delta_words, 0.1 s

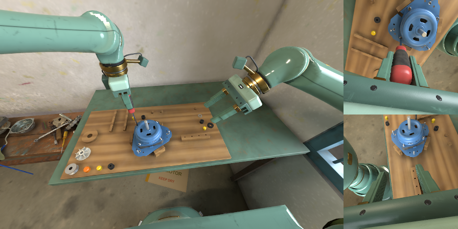R 131 278 256, -70 71 -9, -12 1 99, 58. L -160 290 313, 0 100 0, 32 0 -95, 29. Base. Camera 525, 0 75 66, 100 0 0

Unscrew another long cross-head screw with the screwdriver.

R right 0 tipaway 0 L right 1 down 1 away 1 ccw 28 close 29 B500500500
